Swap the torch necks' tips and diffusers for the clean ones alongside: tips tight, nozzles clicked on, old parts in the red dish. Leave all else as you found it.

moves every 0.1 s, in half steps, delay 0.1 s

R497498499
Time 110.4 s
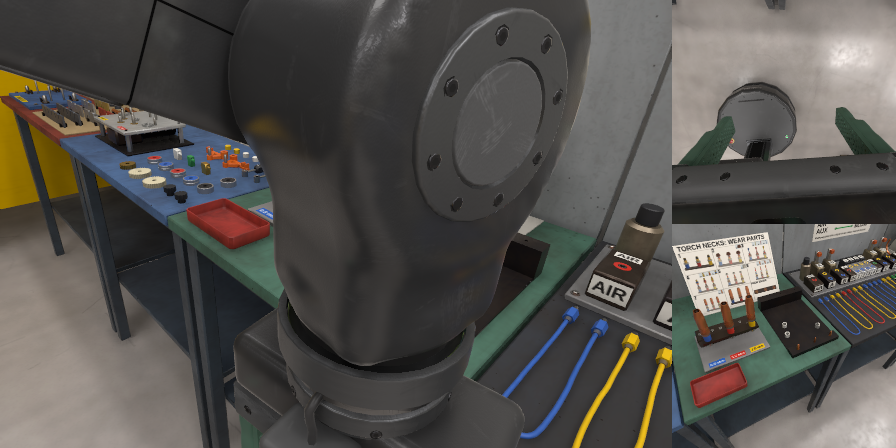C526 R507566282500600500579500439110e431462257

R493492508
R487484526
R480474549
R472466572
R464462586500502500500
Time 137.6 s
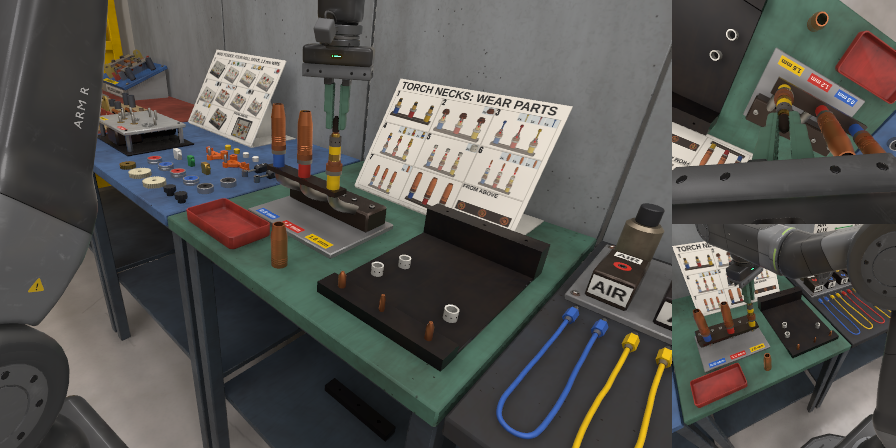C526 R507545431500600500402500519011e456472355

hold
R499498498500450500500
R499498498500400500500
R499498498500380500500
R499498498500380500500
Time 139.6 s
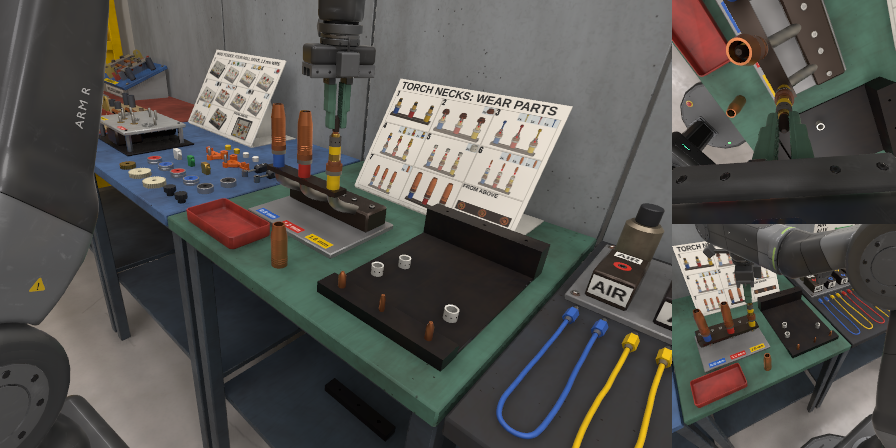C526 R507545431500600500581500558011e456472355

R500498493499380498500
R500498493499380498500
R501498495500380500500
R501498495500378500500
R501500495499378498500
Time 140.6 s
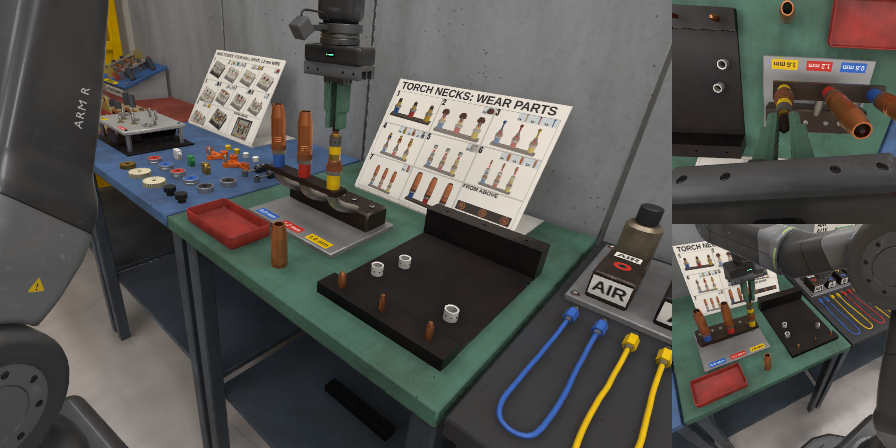C526 R507545431500600500420500559019e456472355

R501498497500508500500
R501496497500550500500
R499498498500596500500
R499498498500616500500
R499498498500620500500
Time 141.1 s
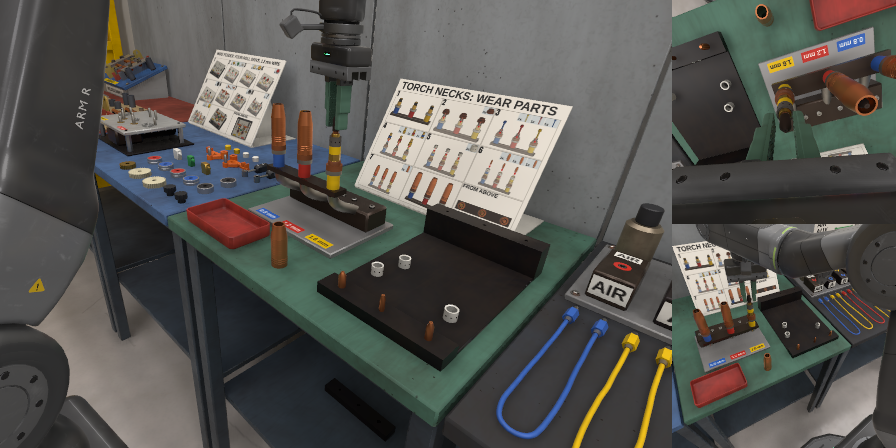C526 R507545431500600500465500594019e456472355

R499498498500622500500
R498498497499622498500
R498498497499620498500
R499498498500620500500
R500498500500622500500
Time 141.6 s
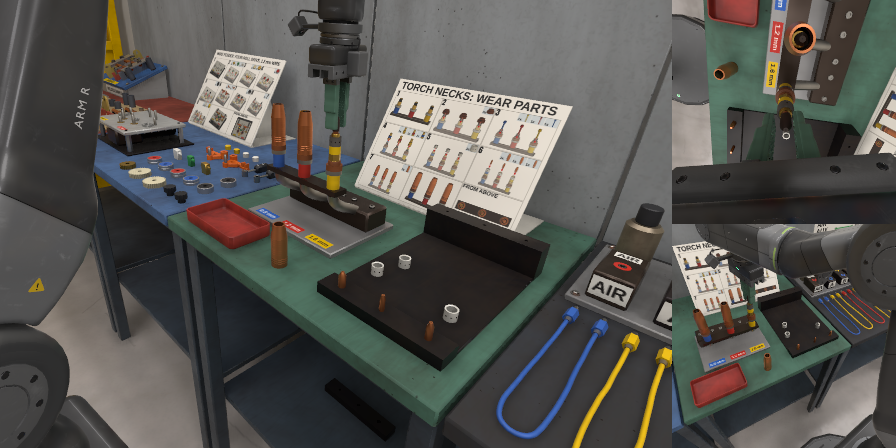C526 R507545431500600500569500572019e456472355

R499498498500622500500
R499500498500620500500
R501498497500620500500
R501498497500620500500
R499498498500622500500
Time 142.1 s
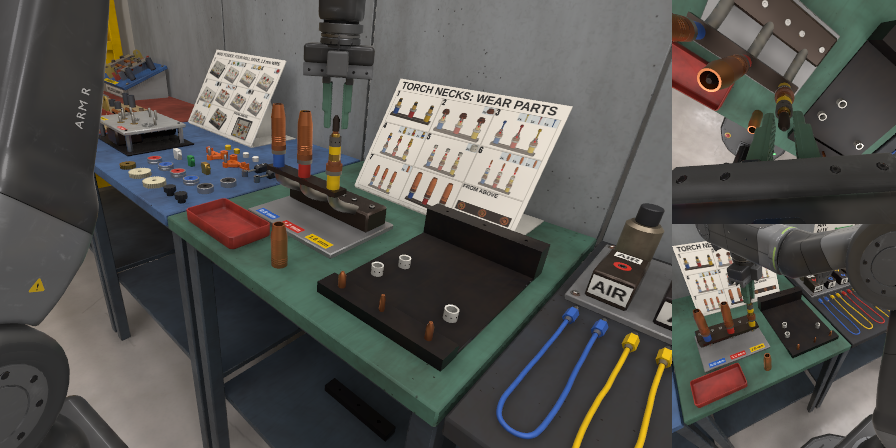C526 R507545431500600500591500459019e456472355

R499498498500622500500
R499498498500620500500
R501500497500620500500
R499500498500622500500
R499498498500622500500
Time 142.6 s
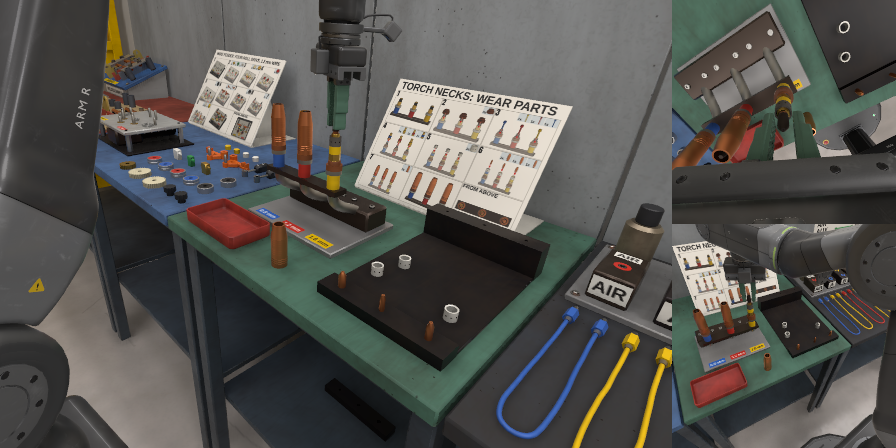C526 R507545431500600500513500401019e456472355

R499498498502620499500
R501498497502620499500
R499498498500620500500
R499498498500622500500
R499498498500622500500
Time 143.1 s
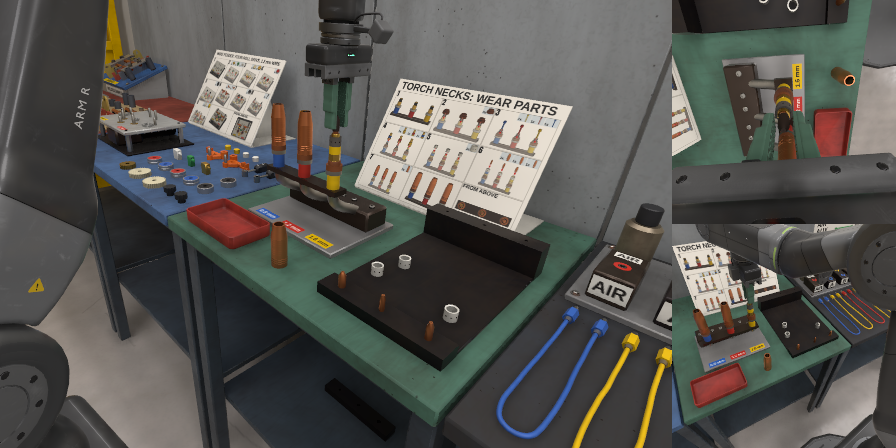C526 R507545431500600500416500445019e456472355

R501498497500620500500
R501498497500612500481
R499500498500572500500
hold
hold
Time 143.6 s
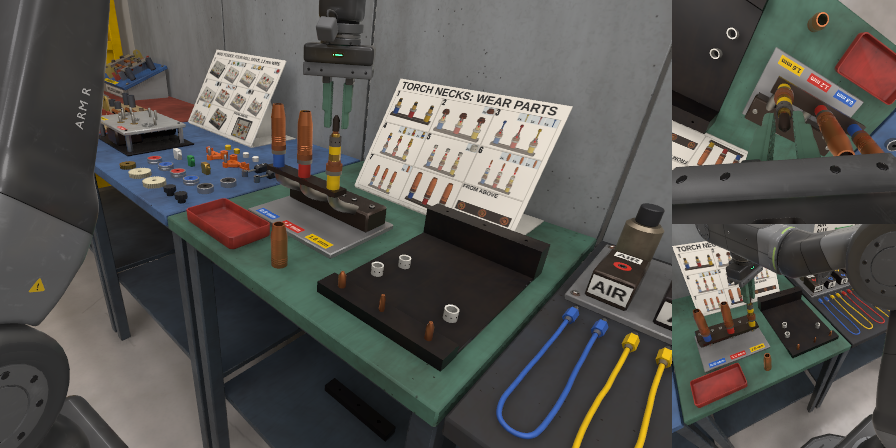C526 R507545431500600500402500519013e456472355

hold
hold
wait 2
R501498497500452500500
R501498497500402500500
R501498497500380500500
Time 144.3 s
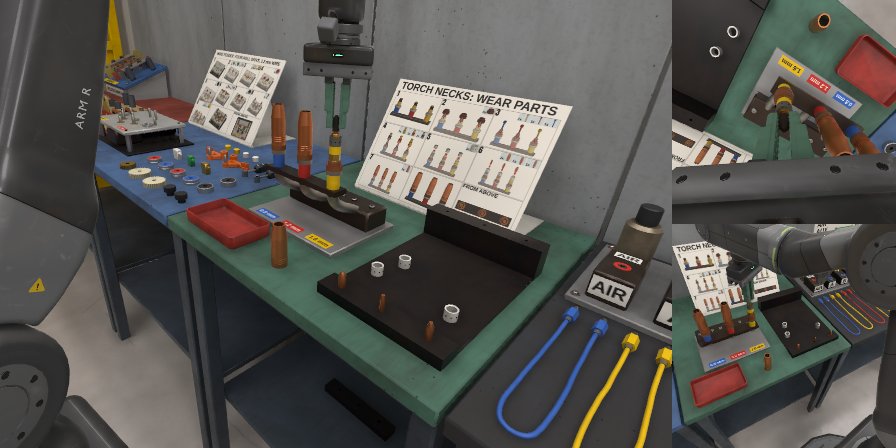C526 R507545431500600500400500494011e456472355

R499498498500378500500
R498498497500380500500
R498498497500380500500
R498498497500378500500
R500498496500378500500
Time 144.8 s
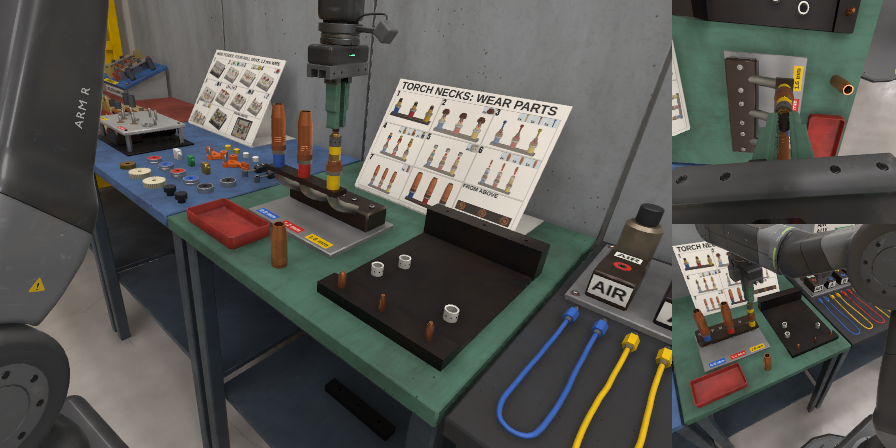C526 R507545431500600500462500408011e456471355

R500498496500380500500
R498498497498380501500
R498498497498378501500
R500498496500378500500
R498498497500380500500
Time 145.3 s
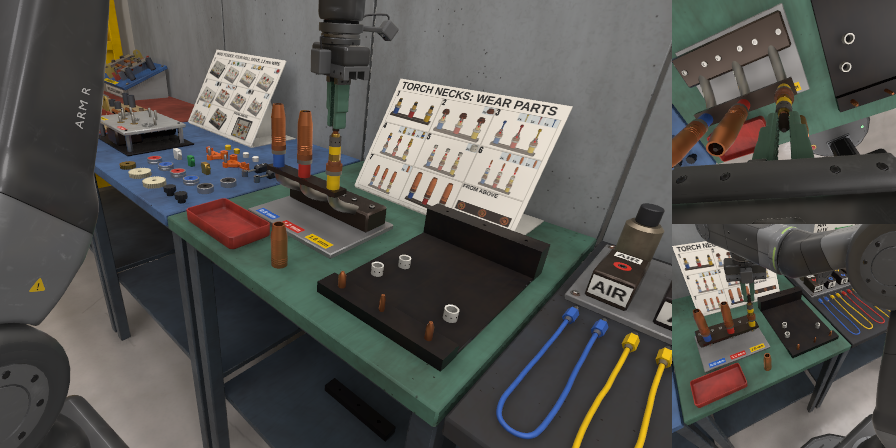C526 R507545431500600501575500434011e456471355

R498498497498380501500
R498500497500378500500
R500500496500378500500
R500500496500380500500
R500500496500380500500
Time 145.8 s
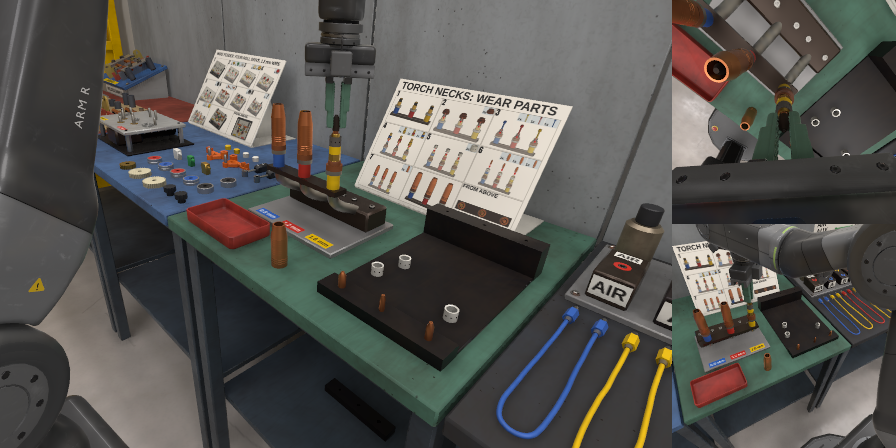C526 R507545431500600500596500528011e456472355

R500500496499380498500
R499500494499378498500
R499500494500378500500
R500500496500380500500
R500500496499380498500
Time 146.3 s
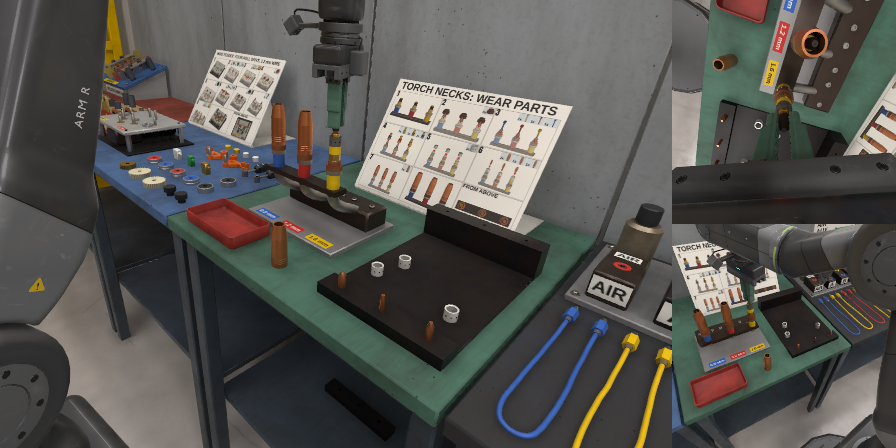C526 R507545431500600500517500599011e456472355

R500500496499378498500
R500500496500378500500
R500500496500388500514
R500500496500430500508
R500500496500474500500
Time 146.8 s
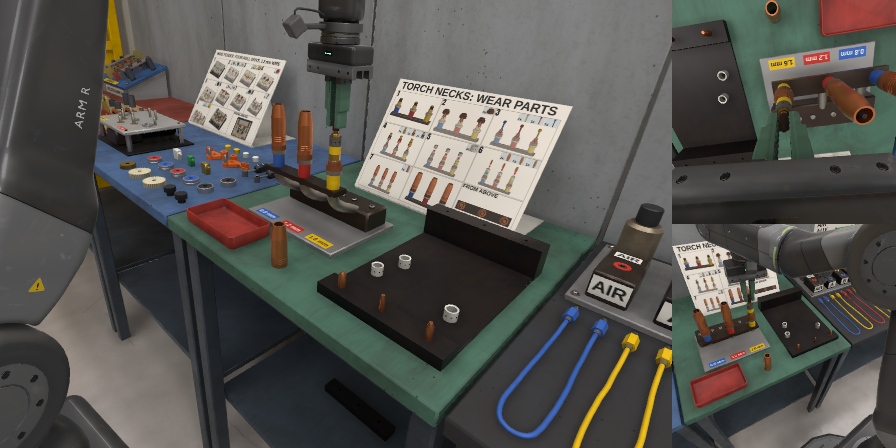C526 R507545431500600500422500563011e456472355

hold
hold
hold
R499498498500508500500
R499500498500550500500
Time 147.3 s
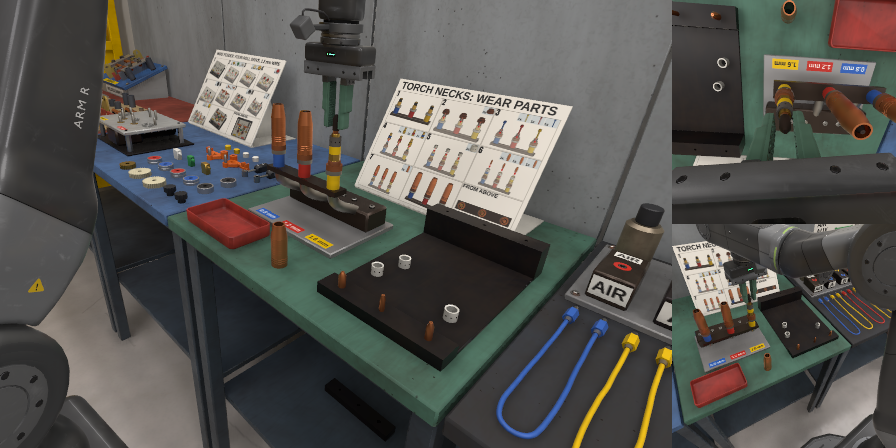C526 R507545431500600500420500560019e456472355

R499500498500594500500
R499498498500616500500
R499498498500622500500
R499498498500622500500
R501498497500620500500
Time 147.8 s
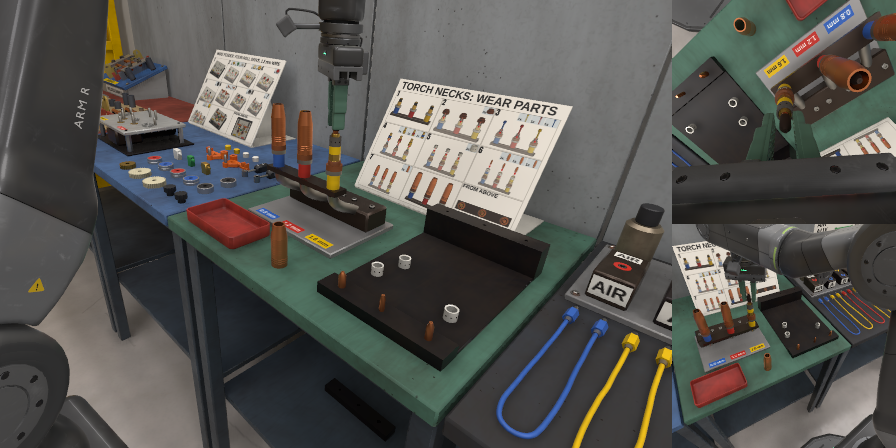C526 R507545431500600500509500600019e456472355

R501498497500620500500
R499498498500622500500
R499498498500622500500
R500498500500620500500
R500498500500620500500
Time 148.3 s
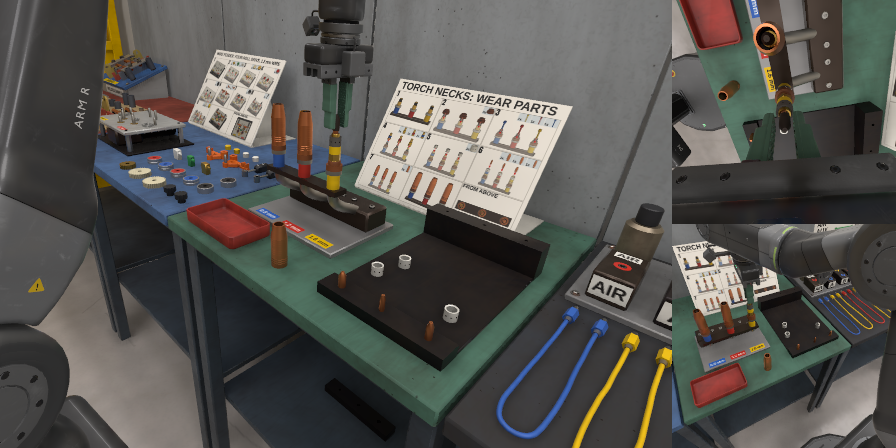C526 R507545431500600500589500545019e456472355

R499498498500620500500
R498498497500622500500
R499500498500622500500
R501500497500620500500
R501498497500620500500
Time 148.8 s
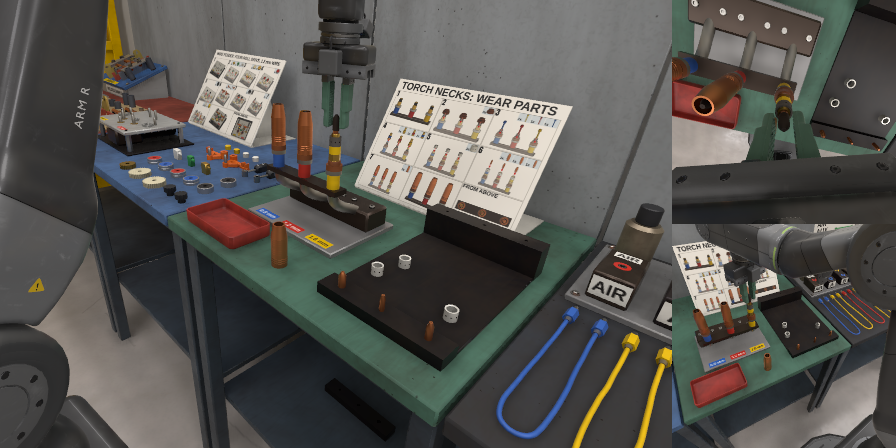C526 R507545431500600500579500439019e456472355

R500498496500622500500
R499498498500622500500
R499498498502620499500
R499498498502620499500
R498498497500620500500
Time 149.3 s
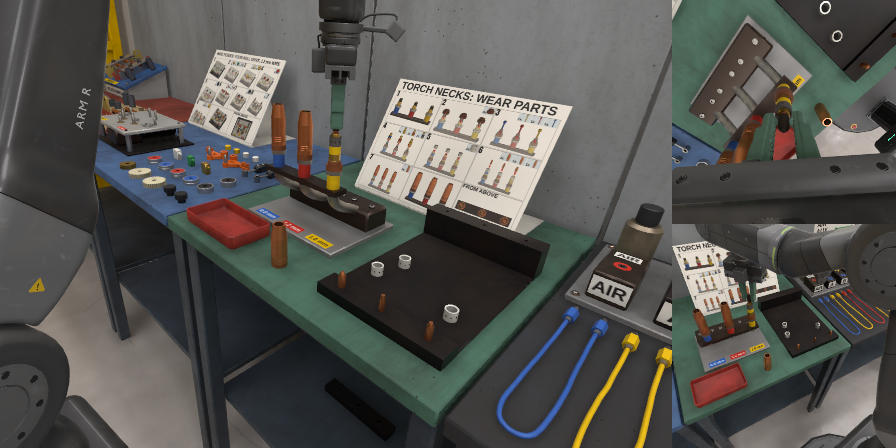C526 R507545431500600500480500402019e456472355

R499498498501622502500
R499498498502622499500
R500498496500620500500
R498498497500620500500
R502500499500614500481
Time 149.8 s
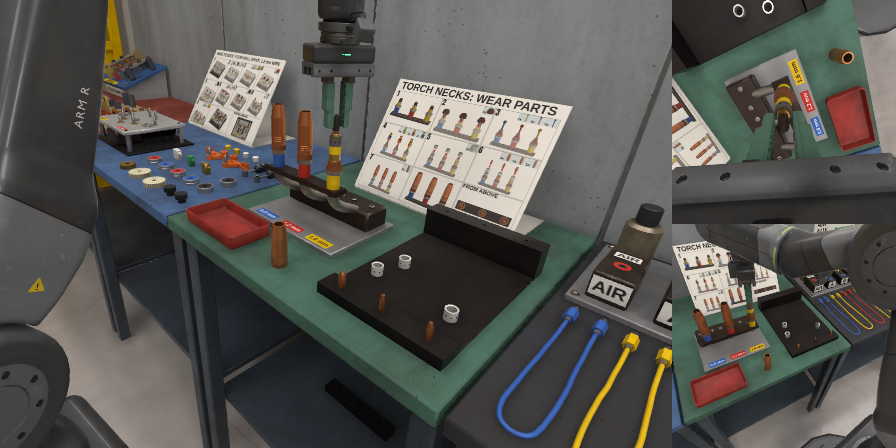C526 R507545431500600500403500476019e456472355

R499500498500572500500
R501498497500526500500
hold
R501498497
hold
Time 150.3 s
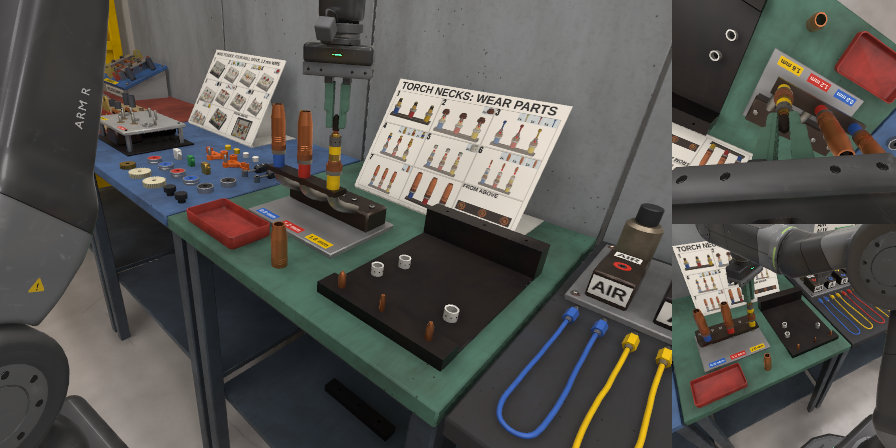C526 R507545431500600500402500519011e456472355

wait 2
R501498497502450499500
R501496497502400499500
R501496497500380500500
R499496498500380500500
R499496498500380500500
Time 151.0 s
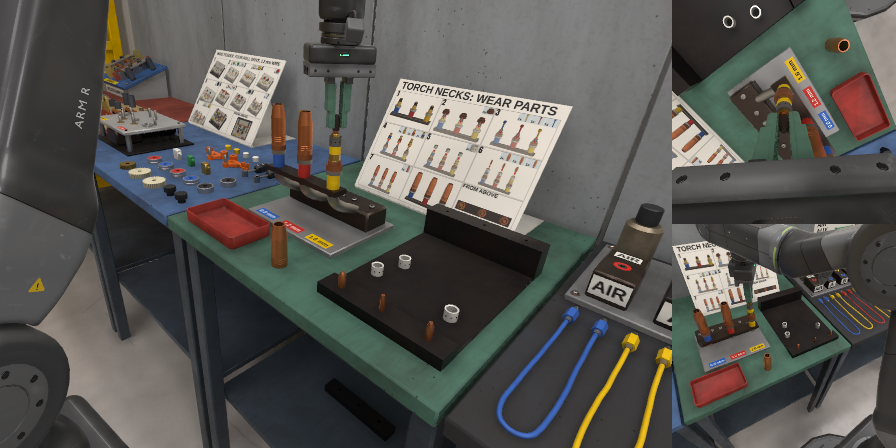C526 R507545431500600500413500452011e456472355

R498494497500380500500
R498494497500378500500
R498494497500378500500
R498494497500380500500
R498494497500380500500
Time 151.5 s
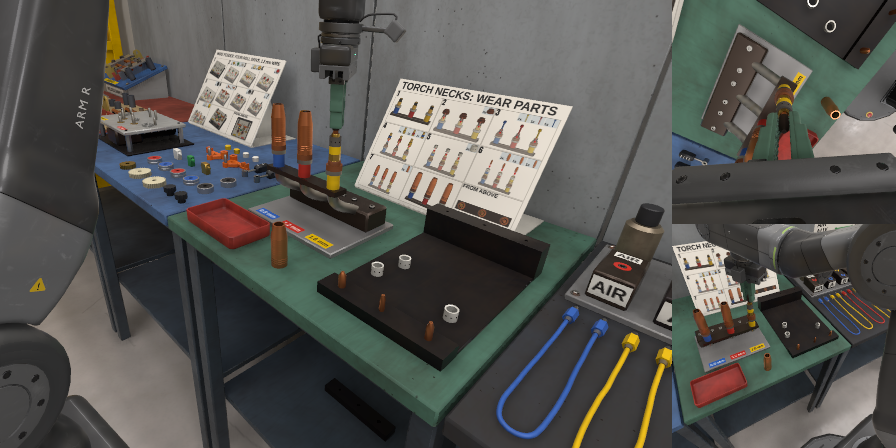C526 R507545431500600500516500401011e456471355

R498494497498378501500
R498496497498378501500
R499498498500380500500
R499498498500388500500
R499498498500428500500
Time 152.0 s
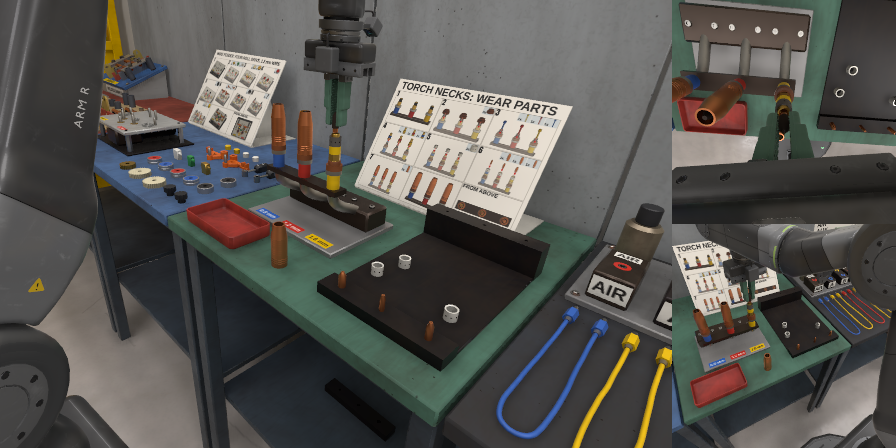C526 R507544431500600500595500470011e456471355

hold
R501498497500496500500
hold
hold
R494482497
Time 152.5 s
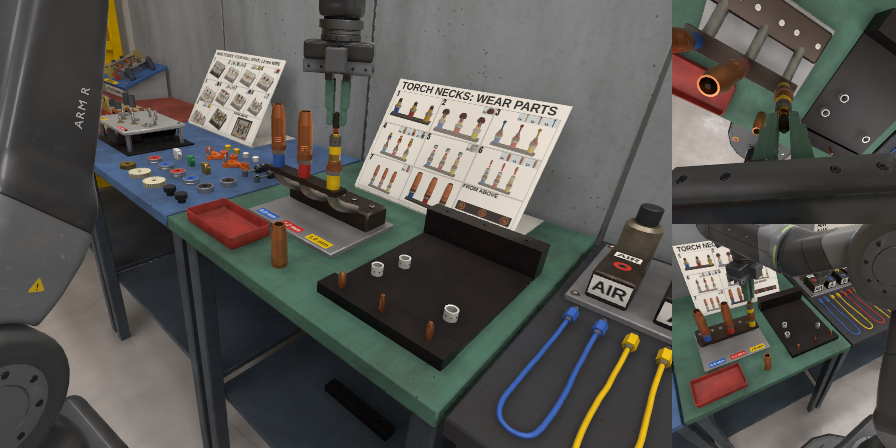C526 R507543431500600500598500481011e456472355

R482466497502502499500
R454472497504510495500
R428492496509518492500
R413518498515528489500
R411540498518534487500
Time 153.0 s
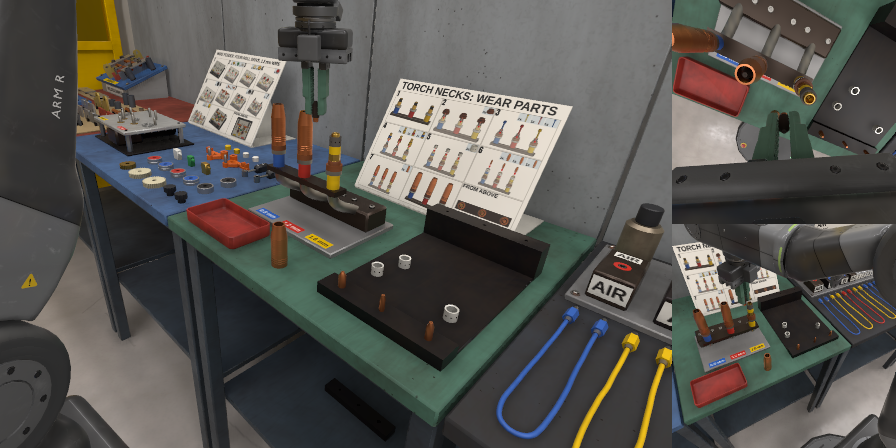C526 R493541431506600506595496469011e448466347

R415558501519536489500
R418566499520534491500
R420570498520532491500
R421570495520530491500
R419566496521530492500
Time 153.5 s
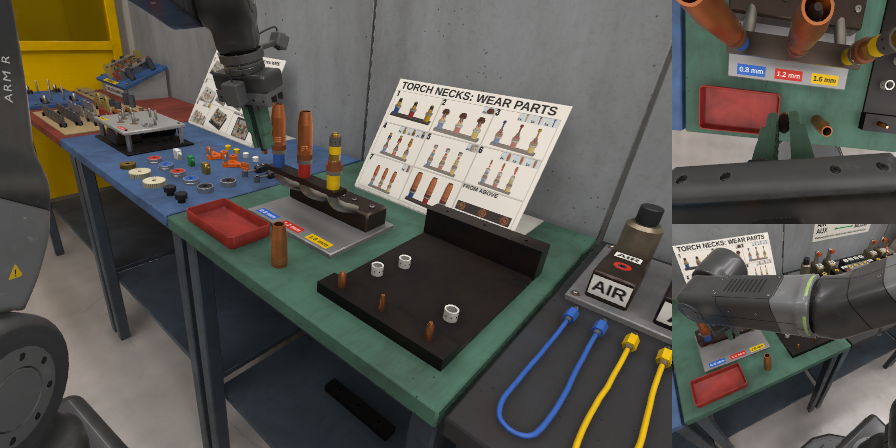C526 R471559432520596519580495440011e438463340

R420564498520528495500
R418564499515518498500
R422562497509508499500
R438552497503504501500
R458540499
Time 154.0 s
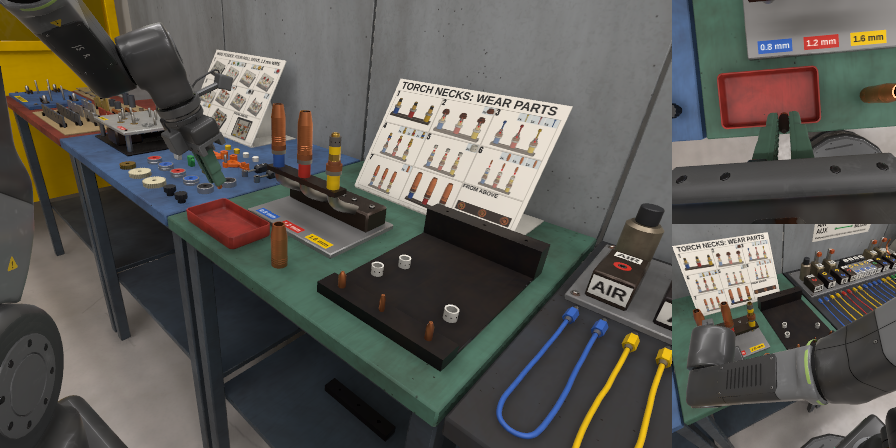C526 R450576432526593526570500429011e430465344

R480522498
hold
hold
hold
hold
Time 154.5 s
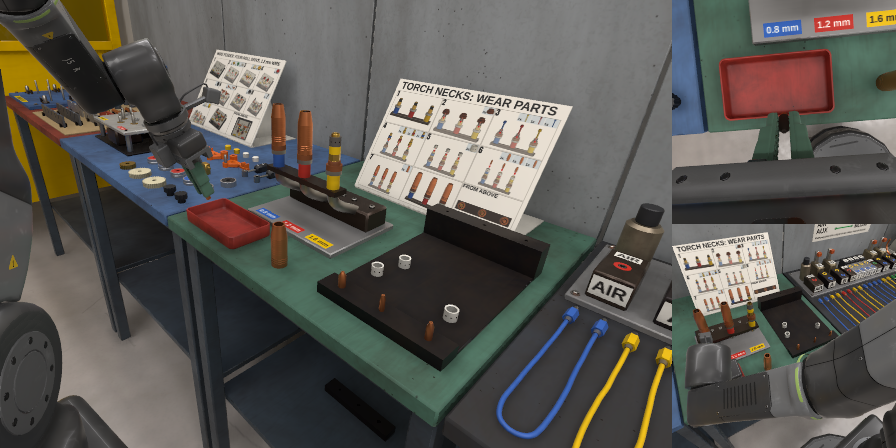C526 R448578432526593526570500429011e429465346

hold
R517508509
R534520519
R546536527
R545548525502498499500
R533554518
R519552510
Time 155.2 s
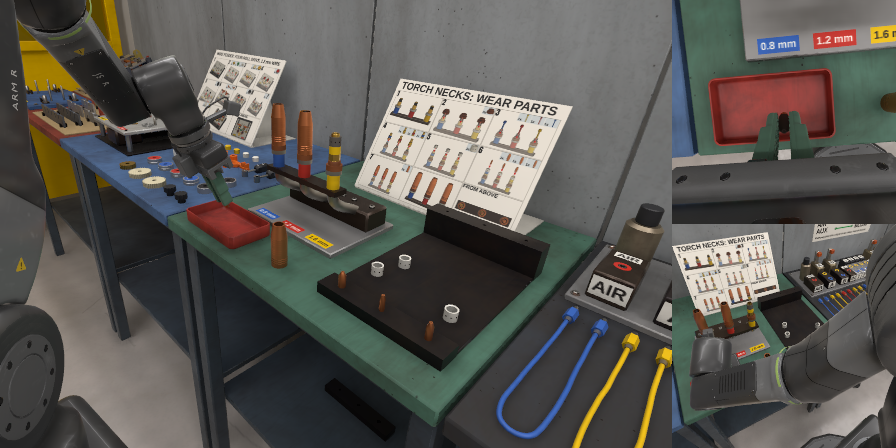C526 R458589438526593526571500429011e432470357

R510542506500500500500
R505530504500500500514
R503514501500500500509
R501502497
hold
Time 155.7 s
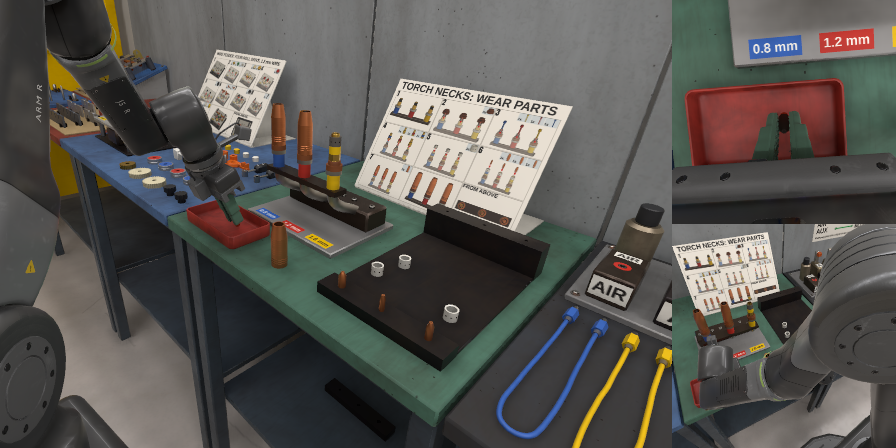C526 R459596439526593526571500429025e433474363

hold
hold
hold
hold
R497474495
R493452492
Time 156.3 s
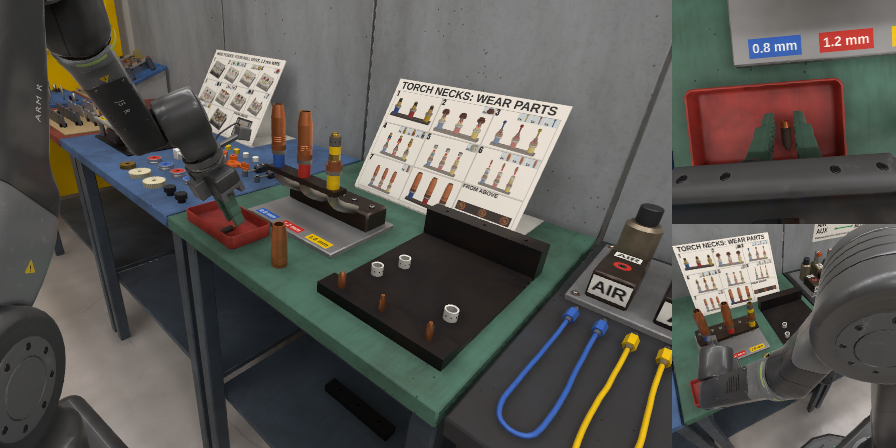C526 R459596439526593526571500429020e432473362

R497444490
R508450491500500500505
R533442490498500501500
R555430487498500504504
R567422484494500506500
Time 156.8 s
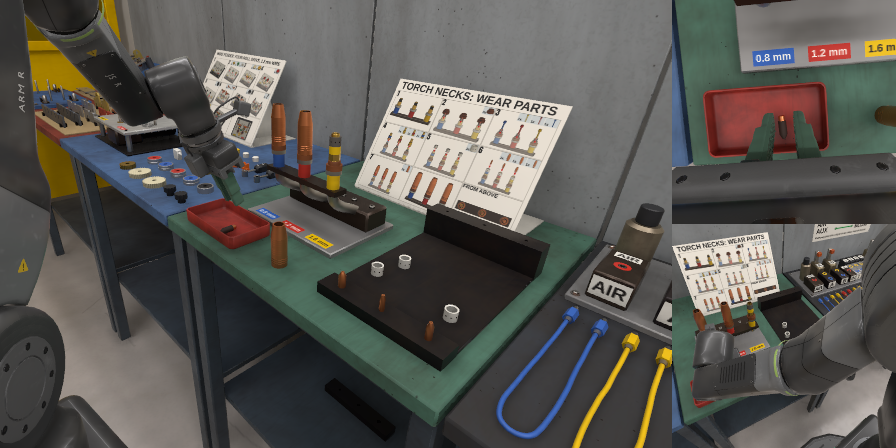C526 R465578436525593525571500430020e435467350

R569422483491500508506
R569424483490502511500
R569424483490502511504
R567422484487500510500
R565420485486500513504
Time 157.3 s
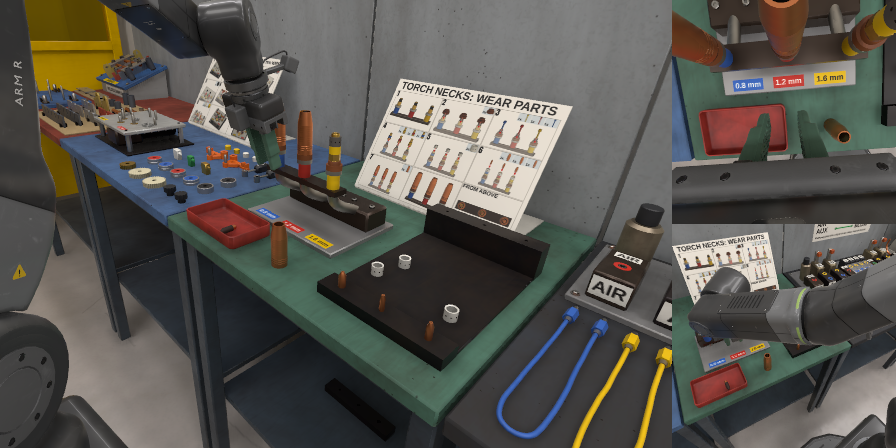C526 R481560432517597518571501429029e442464343

R568422486484500516500
R572430488481500518500
R579454496480500517500
R578480503485502514500
R559510505491502508500
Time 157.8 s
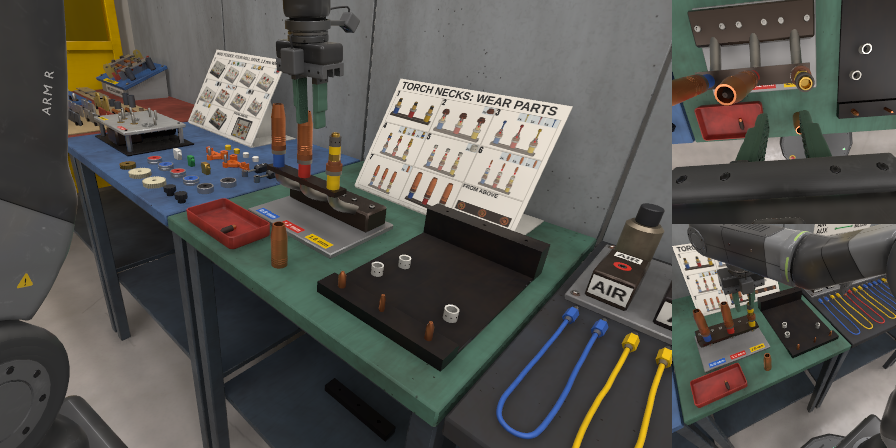C526 R501543430502600503571500429033e453469352

R532530502497500502505
R510538501
R502536499
R499522498
R499508498500500500497
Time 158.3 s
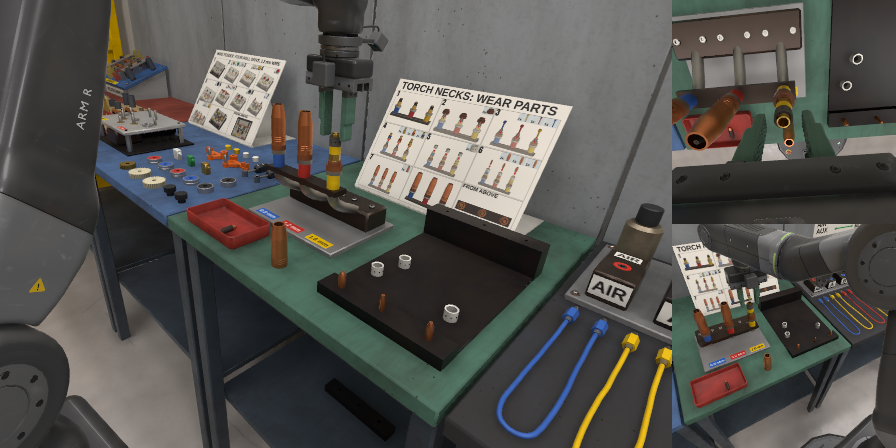C526 R507551431500600500570500429038e457472356

hold
R499498498
hold
hold
hold
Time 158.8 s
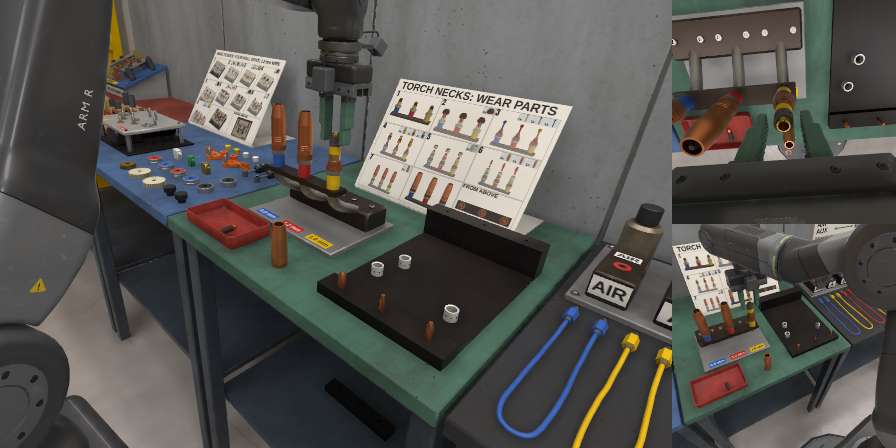C526 R507551431500600500571500429035e457472356

hold
R499498498500500500479
hold
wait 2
R501490497
R501472497500500500490
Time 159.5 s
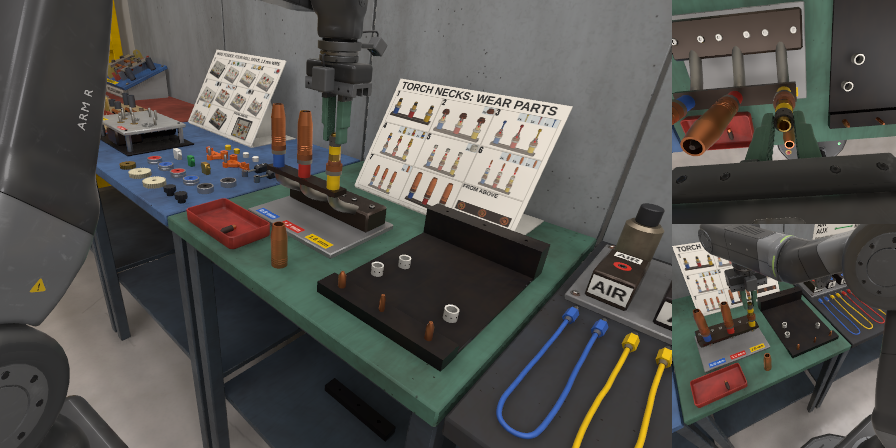C526 R507551431500600500571500429020e457472356

R495460499
R485458497
R460470498502500499500
R427482498503500498500
R404502503506500494500
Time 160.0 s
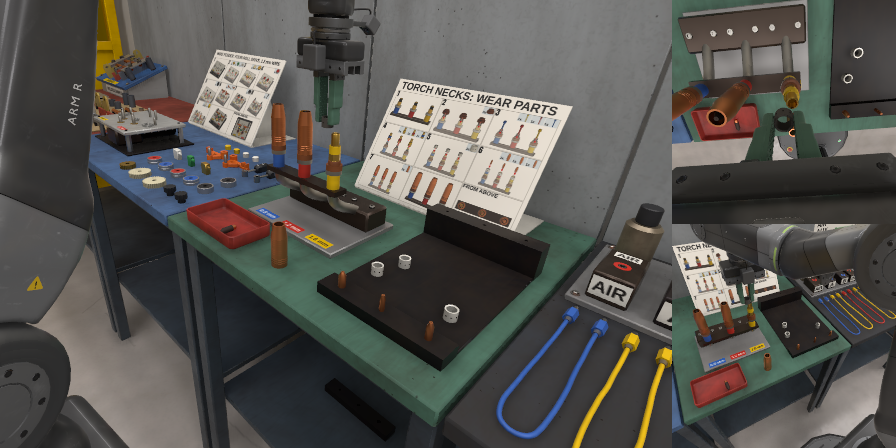C526 R498543431501600501571500429020e452469352

R399520506512500488500
R404538510515500486500
R411554510517500485500
R417564513518500483500
R420568517519500482500
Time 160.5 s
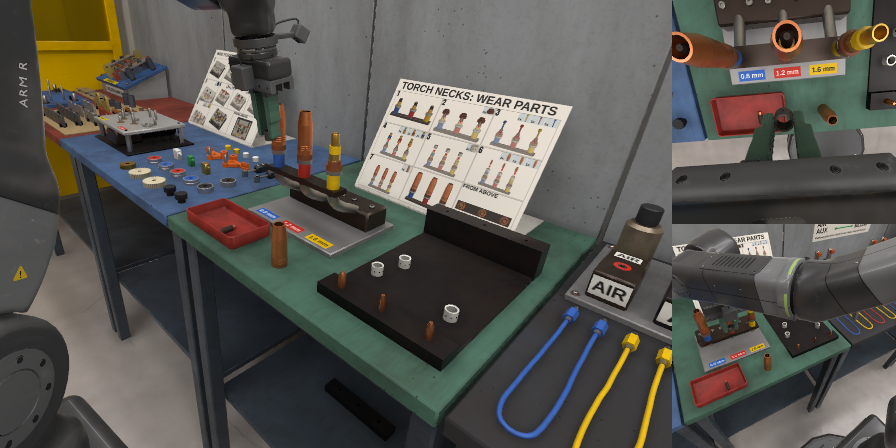C526 R474554435514598513570500429020e439465344

R418566518519498484500
R418560518517498485500
R414556515514500487500
R409556511508500493500
R420554505
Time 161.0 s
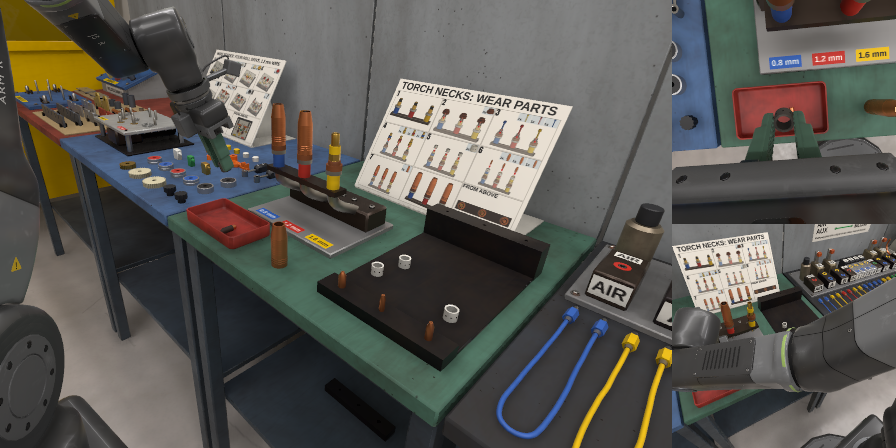C526 R450571440526593525571499429020e430466348

R442546504
R466532501
hold
R498502497
hold
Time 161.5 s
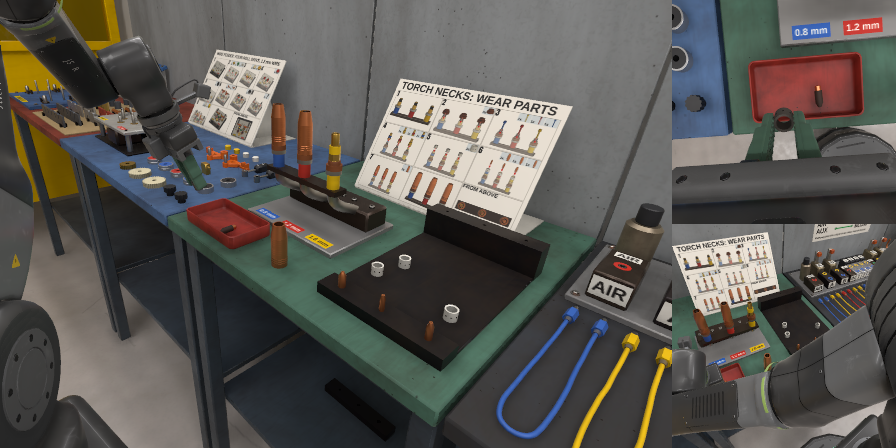C526 R442578441526593526571500429020e426468352

hold
R509512516
R516526532
R520544542
R519554540502500499500
R517558529
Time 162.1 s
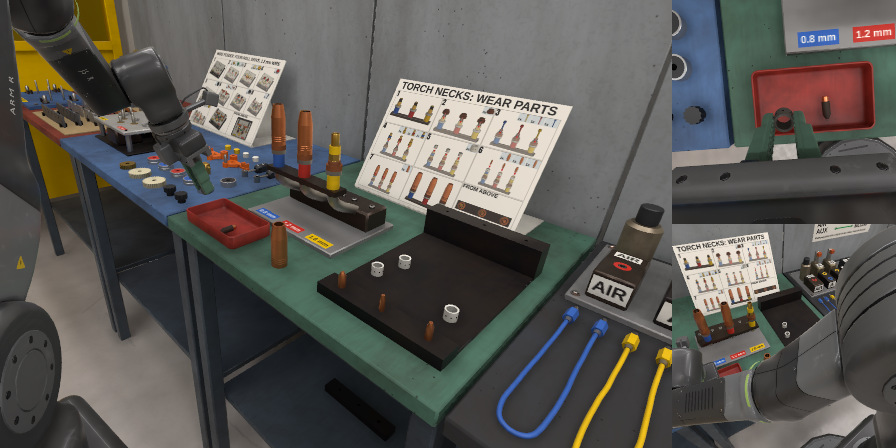C526 R445585448526593525571500429020e426474363

R514556515
R510542506
R507528500501500502514
R503514498500500500508
hold
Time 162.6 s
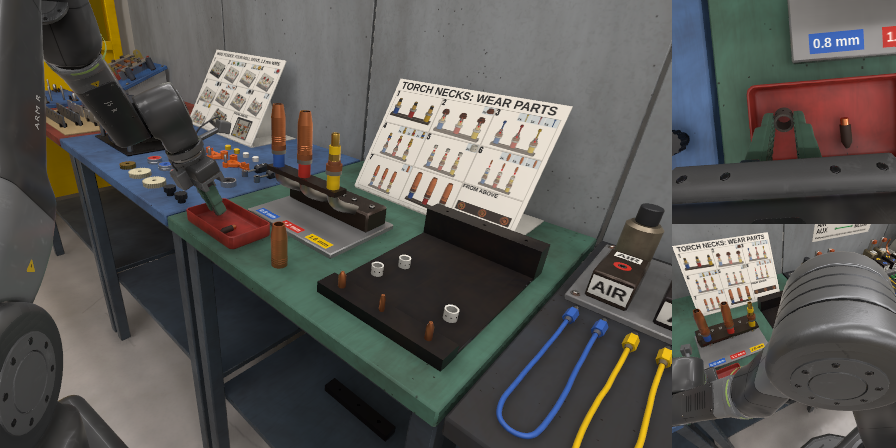C526 R448597451526593526571500429021e427479370

hold
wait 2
R501498497
hold
hold
R499474494
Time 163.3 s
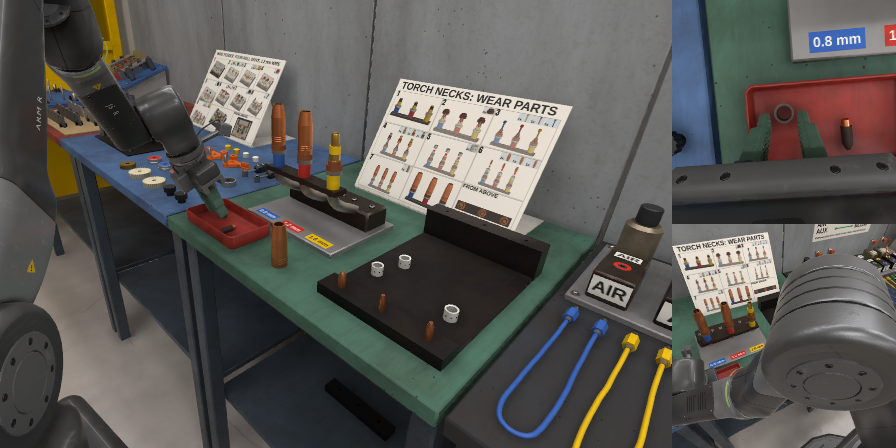C526 R448598451526593526571500429028e427479370

R497454490
R497454488
R508468486
R534478475
R561484462499500503504
